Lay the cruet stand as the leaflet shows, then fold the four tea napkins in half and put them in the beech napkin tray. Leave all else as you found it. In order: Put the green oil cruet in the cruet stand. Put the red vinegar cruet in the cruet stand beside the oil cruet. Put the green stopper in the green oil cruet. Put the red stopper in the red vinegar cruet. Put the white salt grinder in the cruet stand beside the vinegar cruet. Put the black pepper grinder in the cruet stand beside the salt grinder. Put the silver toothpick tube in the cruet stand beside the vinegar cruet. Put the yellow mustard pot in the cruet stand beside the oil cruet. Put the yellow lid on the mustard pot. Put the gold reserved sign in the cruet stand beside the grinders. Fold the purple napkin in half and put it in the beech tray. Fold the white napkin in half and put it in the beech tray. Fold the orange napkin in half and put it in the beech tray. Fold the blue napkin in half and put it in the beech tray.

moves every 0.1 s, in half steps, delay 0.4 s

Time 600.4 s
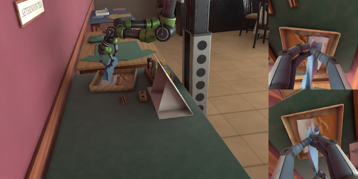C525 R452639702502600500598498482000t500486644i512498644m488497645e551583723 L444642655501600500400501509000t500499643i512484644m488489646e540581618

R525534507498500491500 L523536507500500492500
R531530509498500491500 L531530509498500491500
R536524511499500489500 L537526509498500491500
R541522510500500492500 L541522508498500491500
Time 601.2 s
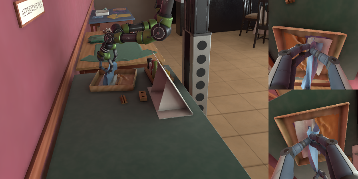C525 R454649703508600499598492482000t500486644i512498644m488497645e550583722 L446652656507600499401507509000t500499643i512484644m488489646e537581620

R542524506498500491500 L542520506498500491500
R540524506500500492500 L543522504498500491500
R540526506500500492500 L541522504498500491500
R541526504500500492500 L541524502500500492500
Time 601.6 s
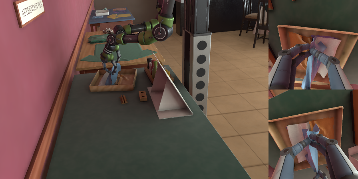C525 R460652705512599499598488482000t500486644i512498644m488497645e554582723 L452655658512599499401512509000t500499643i512484644m488489646e540581619

R541528502500500492500 L539524501500500492500
R540528499500500492500 L540526499501500490500
R536530498498500491500 L538526497499500489500
R534530498498500491500 L537528496498500491500
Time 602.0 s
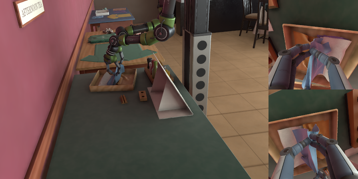C525 R466656706517599498597483482000t500486644i512498644m488497645e557582724 L459659659516599498402516509000t500500643i512484644m488489646e542582619

R534532498498500491500 L537528496498500491500
R534534498500500492500 L535530496500500492500
R535534496500500492500 L535530496500500492500
R533536495500502492500 L533530493500500492500
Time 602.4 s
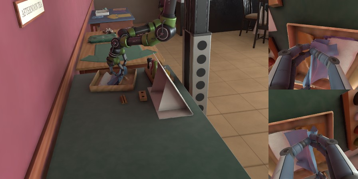C525 R472661706522598498596478482000t500486644i512498644m488497645e558582725 L465663659522598498403522509000t500500643i512484644m488489646e543582618

R531536494500502492500 L531532493500500494500
R529536494500500494500 L531534493498500493500
R525530493499500496500 L525530493
R521524494499500496500 L521524494499500496500
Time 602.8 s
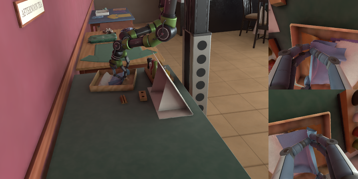C525 R477667705526596498595474483000t500486644i512498644m488497645e559582725 L470668658526597498404526509000t500500643i512484644m488489646e544582618

R514514496
hold
L505502497
R502500501
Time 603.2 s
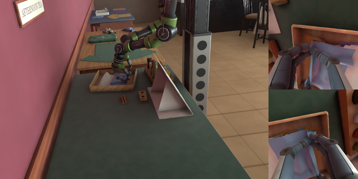C525 R481671704529596498594471482000t500486644i512498644m488497645e558582725 L474672657529596497405529509000t500500643i512484644m488489646e544582618

hold
hold
R500492500499500502500 L501492498
R498484499499500504500 L498484499499500502500
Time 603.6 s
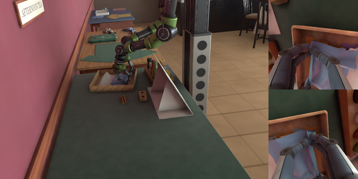C525 R482673704531595498594469482000t500486644i512498644m488497645e558582725 L475674657530595498405530509000t500500643i512484644m488489646e544582618

R496472501500500506500 L494472498501500504500
R494464500500500508500 L490464499500500506500
R489458501502500509500 L488458499502500509500
R485456500502500509500 L486454498502500509500
R484456499502500509500 L484456497501500511500
R484458499502500509500 L482456497499500510500
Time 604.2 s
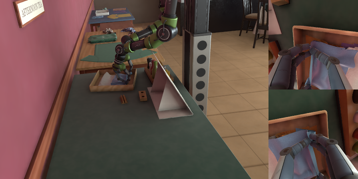C525 R482671704529596497594471482000t500486644i512498644m488497645e560581726 L474672657529596498405529509000t500500643i512484644m488489646e546582617

R484460499502500509500 L482458499500500508500
R481460501502500509500 L482458499500500508500
R479460500501500511500 L480460498502500509500
R477460500501500511500 L477460500501500511500
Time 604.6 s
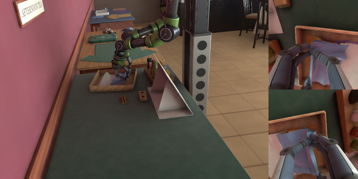C525 R479664704524597498595476482000t500486644i512498644m488497645e562581726 L472665657524597498403524509000t500500643i512484644m488489646e548582615

R475460499501500511500 L475460499501500511500
R473460498501500511500 L473462498501500511500
R473462500501500511500 L471462498501500511500
R471462500501500511500 L471464498501500511500
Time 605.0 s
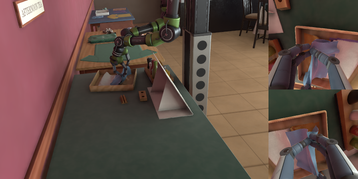C525 R476658704519598498597481482000t500486644i512498644m488497645e563581727 L468659657519598499402519509000t500500643i512484644m488489646e549583615

R471464500502500509500 L469466499501500511500
R469464499502500509500 L469468499500500508500
R469468499500500508500 L469468499500500508500
R469468499500500508500 L469468499500500508500
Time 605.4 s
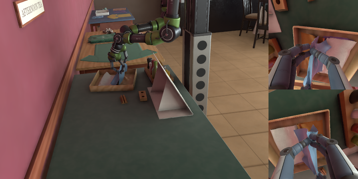C525 R472653703514599499597486482000t500486644i512498644m488497645e563581727 L464653657514599499401514509000t500499643i512484644m488489646e549583615

R466468501500500506500 L468470497
R466468501500500506500 L468472497500498506500
R465468500500498506500 L466472496500498506500
R463468499500498506500 L465472498500498506500
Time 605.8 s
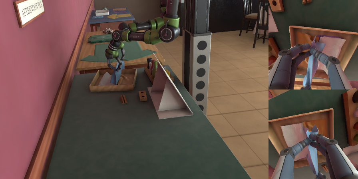C525 R466647703508600499598492483000t500486644i512498644m488497645e560581726 L458647657509600499401509509000t500499643i512484644m488489646e547582616

R461470499502498507500 L465472498500498506500
R459472498502498507500 L465476498500498506500
R458474500 L463478497
R458478500501498504500 L461482497501496504500
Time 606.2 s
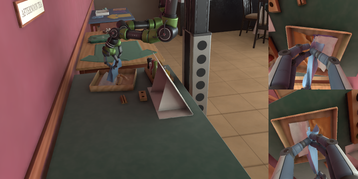C525 R460642703505600499598495483000t500486644i512498644m488497645e557582725 L453643656505600500400505508000t500499643i512484644m488489646e544582617

R456482500499498502500 L461486497
R456486500499496502500 L461490497499496502500
R454488499500496500500 L459492498499496502500
R452490498500496500500 L459494496
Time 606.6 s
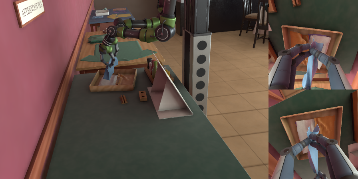C525 R453638703502600500599498484000t500486644i512498644m488497645e552583723 L446639656502600500400502507000t500499643i512484644m488489646e540581618

R452492498500496500500 L459496498500496500500
R452494500 L459498496500496500500
R454496501 L457498498
R454500501 L457502498
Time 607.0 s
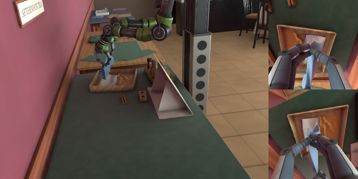C525 R447636703501600500599499486000t500486644i512498644m488497645e547583722 L441638656502600500400502505000t500499643i512484644m488490646e536581620

R456508502 L458510500
R460518501 L462518501
R474528503 L475528501
R491536503 L489532501
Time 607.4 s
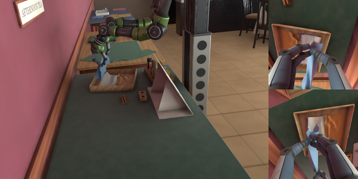C525 R438635703502600499599498488000t500486644i512498644m488497645e538583720 L433638656502600500400502503000t500499643i512484644m488490646e529578622

R507540504 L506536502
R517544507501498502500 L517536505
R525544507501498504500 L527534506501498504500
R528544510500496508500 L533532508500496508500
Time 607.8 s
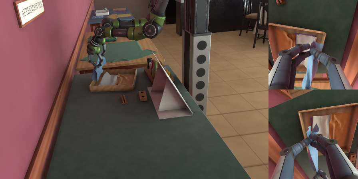C525 R432637703502600499599498488000t500486644i512498644m488497645e533582719 L427640656502600500400502503000t500499643i512484644m488490646e524577624

R531542509500494513500 L539528507500494513500
R533540510499492516500 L545524509501492517500
R533538510500492521500 L548522508500492521500
R535536510500492523500 L550520508500492523500
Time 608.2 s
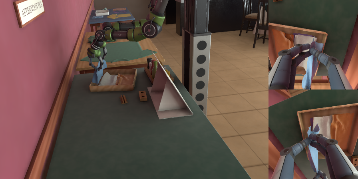C525 R433645704501600500599499489000t500486644i512498644m488497645e536582719 L429647657501600500400501502000t500499643i512484644m488490646e526577624

R535534510500492523500 L550520506500492523500
R535534508500492521500 L550522506500492521500
R536532506500494515500 L546524505500494515500
R538530505 L543524504
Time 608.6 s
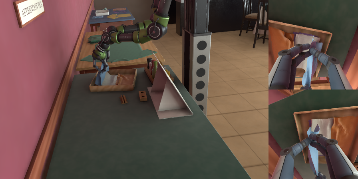C525 R438651706492600499599508493000t500486644i512498644m488497645e545583721 L435651658492600500400492498000t500499643i512484644m488490647e535580621

R541526504499498504500 L541524504
R541524504499500502500 L539524501
R535520502 L533522501
R529516500 L527516500500502500500
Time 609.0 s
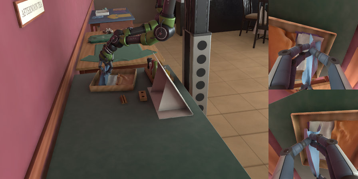C525 R442656707482598499598518496000t500486644i512498644m488497645e552583722 L442654659482598499402482494000t500499643i512484644m488490647e542582619

R521510500500502500500 L517510499
hold
hold
R502500501
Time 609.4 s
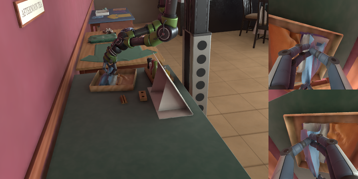C525 R448660707481598498598519497000t500486644i512498644m488497645e557582723 L447658660481598499402481494000t500499643i512484644m488490647e546582617

hold
hold
R508498502 L508496500
R513496504 L515496500
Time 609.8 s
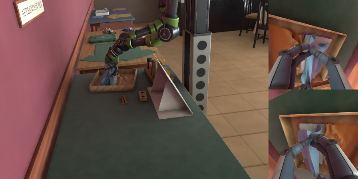C525 R450662707481598498598519496000t500486644i512498644m488497645e558582724 L449659660481598499402481495000t500499643i512484644m488490647e547582617

R522496504 L525496501
R528496504 L530496503
R532496505 L534496504
R536498506 L534498504
R536498504 L534500504
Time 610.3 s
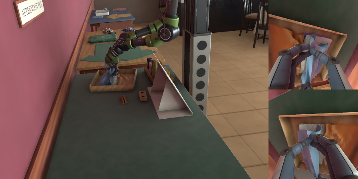C525 R451662708481598498598519496000t500486644i512498644m488497645e560582724 L450659660481598499402481495000t500499643i512484644m488490647e548582616

R534498504 L534500504
R534500504 L534500504
R534502504501502498500 L535502502499500498500
R536504504501502496500 L535504502499500496500
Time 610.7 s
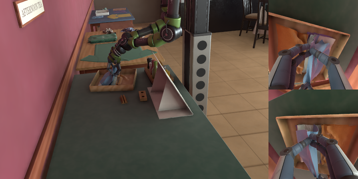C525 R456661709481598498598519496000t500486644i512498644m488497645e564581725 L455659661481598499402481495000t500499643i512484644m488490647e551583614

R536504504 L532504503
R530504505501502496500 L529504502501502496500
R524504503 L522504502501502496500
R516502501 L516502501
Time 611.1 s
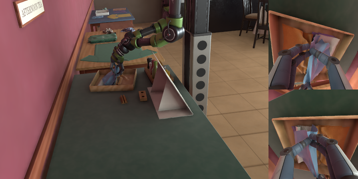C525 R460661709481598498598519496000t500486644i512498644m488497645e568580726 L460659662481598499402481495000t500499643i512484644m488490647e553583613

R510500501501500498500
L504500499
hold
hold
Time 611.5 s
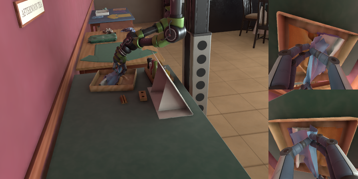C525 R465662710483599499598517495000t500486644i512498644m488497645e571579727 L464660662483599499402483495000t500499643i512484644m488490647e555583611

hold
hold
hold
hold
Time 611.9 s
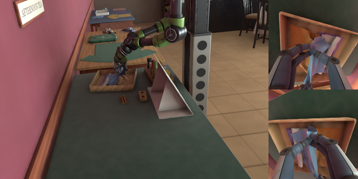C525 R467662710484599499599516495000t500486644i512498644m488497645e572579727 L465660662484599499401484496000t500499643i512484644m488490647e556583611

hold
hold
hold
hold
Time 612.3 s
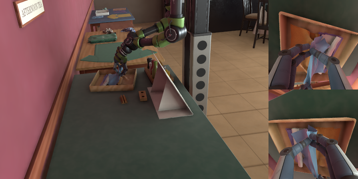C525 R467662710484599499599516495000t500486644i512498644m488497645e572579727 L465660662484599499401484496000t500499643i512484644m488490647e556583611

hold
hold
hold
hold
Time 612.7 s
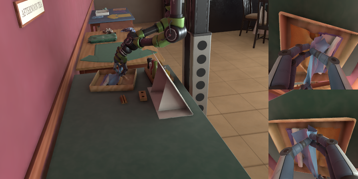C525 R467662710484599499599516495000t500486644i512498644m488497645e572579727 L465660662484599499401484496000t500499643i512484644m488490647e556583611

hold
hold
hold
hold
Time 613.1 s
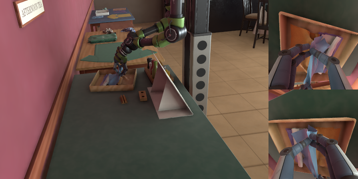C525 R467662710484599499599516495000t500486644i512498644m488497645e572579727 L465660662484599499401484496000t500499643i512484644m488490647e556583611

hold
hold
hold
hold
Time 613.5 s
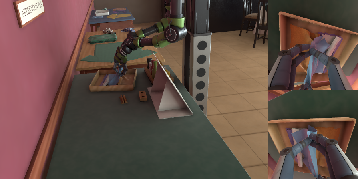C525 R467662710484599499599516495000t500486644i512498644m488497645e572579727 L465660662484599499401484496000t500499643i512484644m488490647e556583611

hold
hold
hold
hold
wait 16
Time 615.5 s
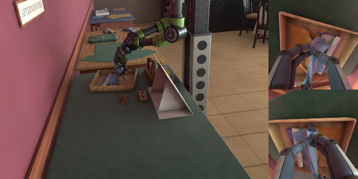C525 R467662710484599499599516495000t500486644i512498644m488497645e572579727 L465660662484599499401484496000t500499643i512484644m488490647e556583611

hold
hold
hold
hold
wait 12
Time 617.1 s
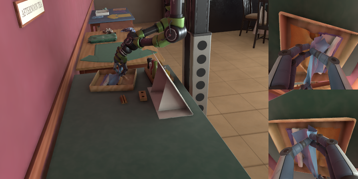C525 R467662710484599499599516495000t500486644i512498644m488497645e572579727 L465660662484599499401484496000t500499643i512484644m488490647e556583611

hold
hold
hold
hold
hold
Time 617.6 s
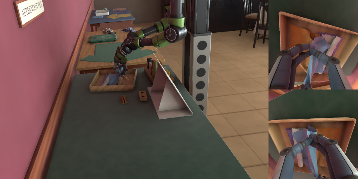C525 R467662710484599499599516495000t500486644i512498644m488497645e572579727 L465660662484599499401484496000t500499643i512484644m488490647e556583611

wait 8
R501504498 L501502498
R502510499499500498500 L502506499
R505518497 L505512497501500498500
R507522498499500496500 L507516498499500496500
R509526498500500494500 L509518498500500494500
R511526499500500492500 L511518499500500492500
R513524498500502492500 L513520498500500492500
R515522498501502490500 L513520498501500490500
